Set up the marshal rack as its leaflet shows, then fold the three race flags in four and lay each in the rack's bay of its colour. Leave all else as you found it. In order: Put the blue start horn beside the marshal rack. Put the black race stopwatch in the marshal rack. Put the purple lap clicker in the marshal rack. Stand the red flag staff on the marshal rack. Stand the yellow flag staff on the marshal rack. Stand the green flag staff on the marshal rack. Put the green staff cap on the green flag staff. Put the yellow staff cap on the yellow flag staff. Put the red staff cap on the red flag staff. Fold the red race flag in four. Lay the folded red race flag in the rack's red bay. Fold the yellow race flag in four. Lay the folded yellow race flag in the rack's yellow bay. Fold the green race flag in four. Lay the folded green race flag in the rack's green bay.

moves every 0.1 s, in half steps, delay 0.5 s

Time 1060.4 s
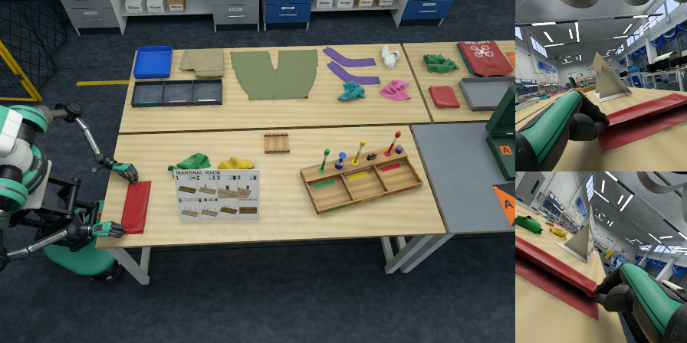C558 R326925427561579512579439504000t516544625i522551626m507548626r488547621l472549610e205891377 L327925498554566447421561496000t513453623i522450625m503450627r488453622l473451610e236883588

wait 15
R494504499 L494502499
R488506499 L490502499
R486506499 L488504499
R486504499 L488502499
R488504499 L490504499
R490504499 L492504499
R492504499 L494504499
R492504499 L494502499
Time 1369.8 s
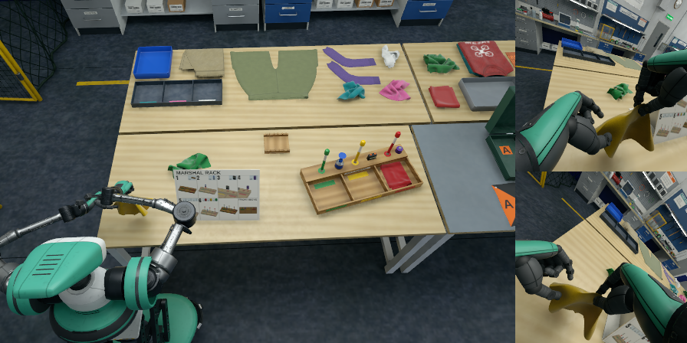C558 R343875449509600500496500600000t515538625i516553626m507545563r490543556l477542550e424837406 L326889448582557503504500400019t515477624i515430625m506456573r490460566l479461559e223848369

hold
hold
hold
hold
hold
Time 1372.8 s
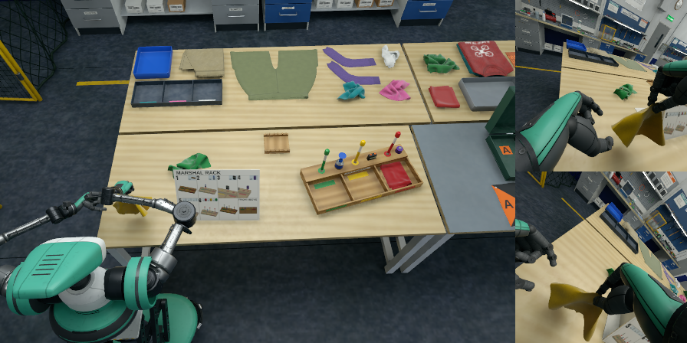C558 R343876449509600500496500600000t515538625i516553626m507545563r490543556l477542550e424836406 L313889446582557504504500400029t515484624i515423626m506457574r490460566l479461559e219841361

hold
hold
hold
hold
hold
hold
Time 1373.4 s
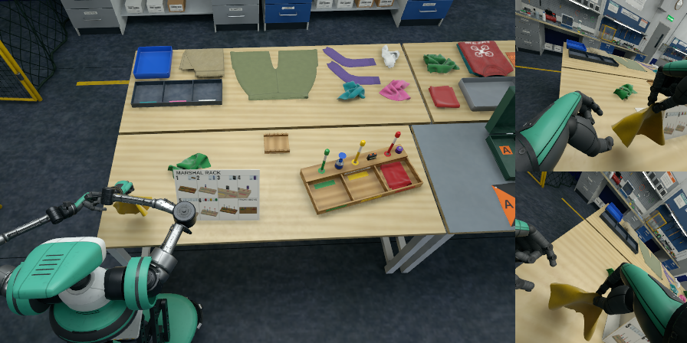C558 R343875449509600500496500600000t515538625i516553626m507545563r490543556l477542550e424836406 L313889446582557504504500400029t515484624i515423626m506457574r490460566l479461559e218841361

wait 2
L526488501500500506500t500496500i500504500
L548482504500500510500t500495500i500505500
L554492505499500512500t500495500i500506500
L542510504500500510500t500495500i500506500
L532520502500500506500t500496500i500506500
L526522499t500496500i500506500
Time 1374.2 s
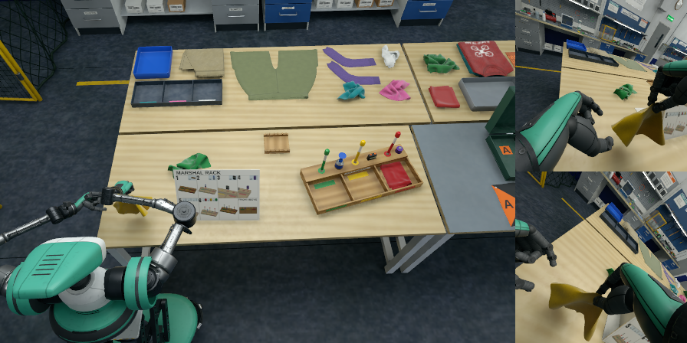C558 R343875449509600500496500600000t515538625i516553626m507545563r490543556l477542550e424836406 L314889446582558504504500400029t515484624i515423626m506457574r490460566l479461559e218841361

L522518499t500496500i500505500
L518514501t500495500
L510508500t500499500
Lt500494498i501507498m500500499r500500499
Lt500490497i501512496m500500497r500500497l500500497
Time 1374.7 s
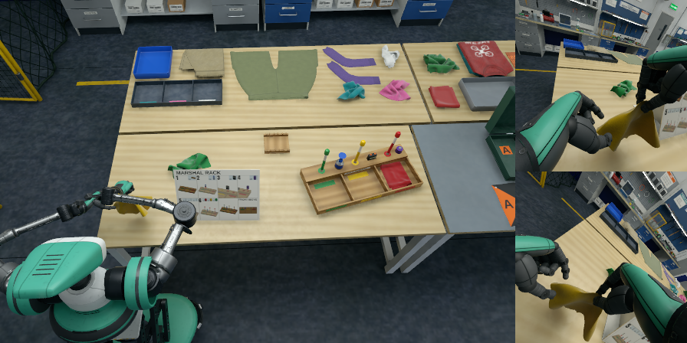C558 R343875449509600500496500600000t515538625i516553626m507545563r490543556l477542550e424836406 L325890447577564503504500400018t515477625i515432626m506457574r490460566l479461559e223844369

Lt501486496i502515495
Lt502479493i503520492m500500497r500500497
Lt503473488i505524487m500500497r500500497l501499498
Lt503473487i505524486m500500497l501499498
Lt503472487i505525486m500500497r500500497l501499498
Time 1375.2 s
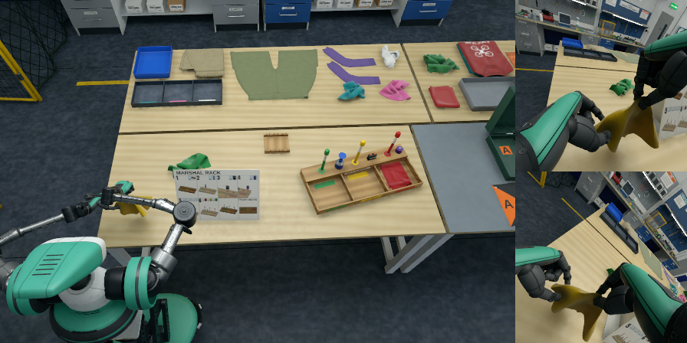C558 R343875449509600500496500600000t515538625i516553626m507545563r490543556l477542550e424836406 L328892447577564503504500400008t515471624i516439625m506457574r490460565l479461559e224847371

Lt504472486i506526485m500500497r500499497l500500498
Lt504471486i506527485m500500497l500500498
Lt504470485i506528484m500500497r500499498l500500498
Lm500500497r500499498l500499498
Lt504469484i506529483m500499498
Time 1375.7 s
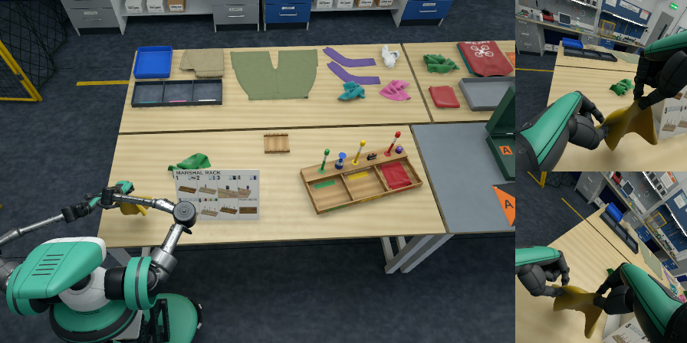C558 R343875449509600500496500600000t515538625i516553626m507545563r490543556l477542550e424836406 L327892447577564503504500400000t516462622i517448622m507457569r490460561l479460555e224847371

Lm500499498r499499499
Lt504468484i506529483m500499499r499499499l500499499
hold
Li506530482r500499499
R502500500500500504500 L498494500500500504500t504467483
R502500500499500512500 L494484502499500512500t504466483
R504498500499500518500 L488476503499500518500e500466506
R506498500499500522500 L488474503499500520500i506531481e502464506
R506500498499500524500 L488472501499500520500e502466506
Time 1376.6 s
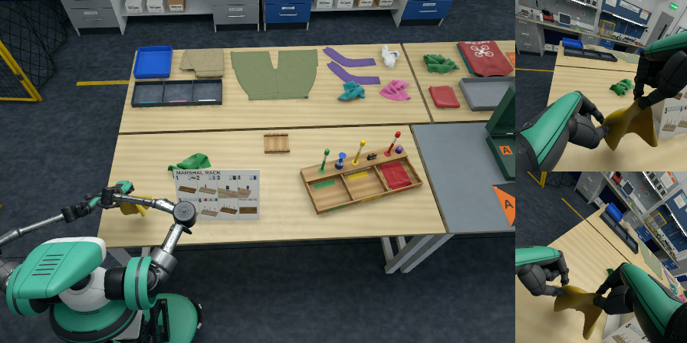C558 R343875449509600500496500600000t515538625i516553626m507545563r490543556l477542550e424836406 L327892447577564503504500400000t516463623i517449624m507455563r490458556l478458551e224847371

R506498500499500526500 L488466499499500522500t504465482
R504502500499500526500 L488464499499500522500
R504498502501500528500 L490460500499500522500
R504502500499500528500 L492462498499500522500
R504500498499500526500 L498460498499500522500i506532480
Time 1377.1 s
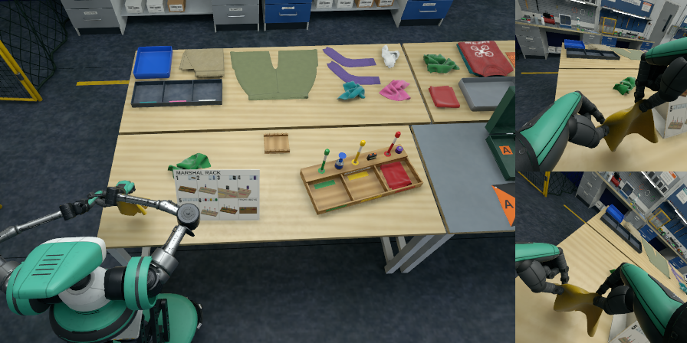C558 R343876449498600500496500600000t515538625i516553626m507545563r490543556l477542550e428839404 L325889448570571503504500400000t516463623i517449624m507455563r490457556l478458551e224842372

R504500498499500526500 L502458498499500522500
R504502498499500526500 L502458500499500520500
R504502500499500520500 L500466502499500516500
R502500500500500510500 L500482502
R500498500500500504500 L500494500500502504500
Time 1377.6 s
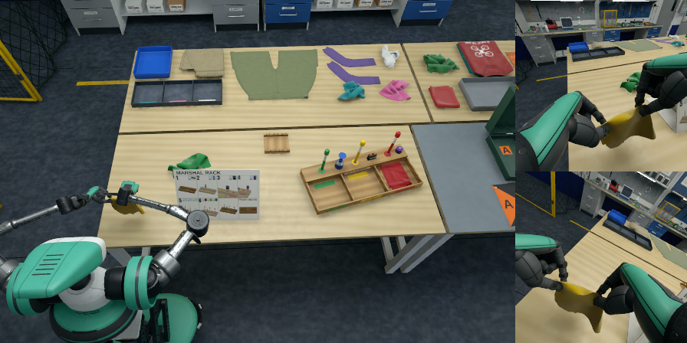C558 R344876449475597499496500600000t515538625i516553626m507545563r490543556l477542550e438844398 L322880448556583503505500400000t516463624i517449624m507455563r490457556l478458551e225835374

hold
L498500500500500500500
L500500500
hold
hold
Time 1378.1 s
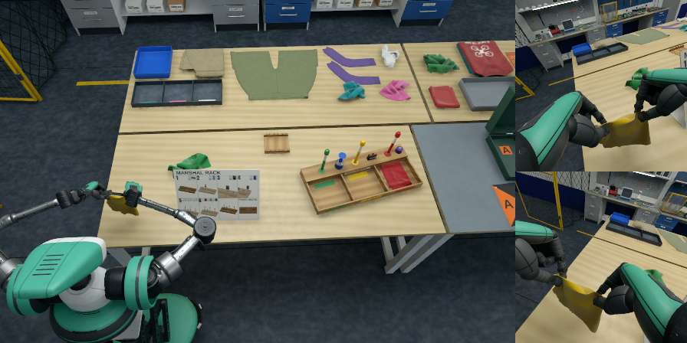C558 R344876449458591498495500600000t515538625i516553626m507545563r490543556l477542550e444848393 L322872448543590502505500400000t516463624i517450624m507455563r490457556l478458551e229829377

R500500500
hold
hold
hold
hold
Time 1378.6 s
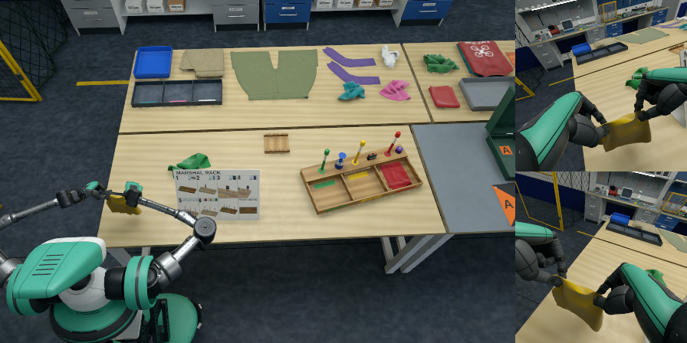C558 R344876449458591498495500600000t515538625i516553626m507545563r490543556l477542550e444848393 L321872448542591502504500400000t516463624i517450624m507455563r490457556l478458551e229829377

hold
hold
hold
hold
hold
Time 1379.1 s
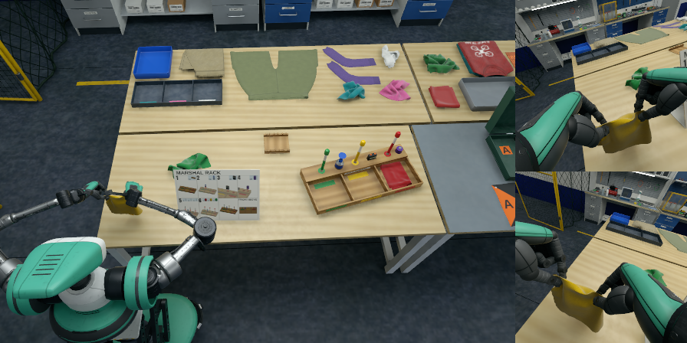C558 R344876449458591498495500600000t515538625i516553626m507545563r490543556l477542550e444848393 L321872448542591502504500400000t516463624i517450624m507455563r490457556l478458551e229829377

hold
hold
hold
hold
hold
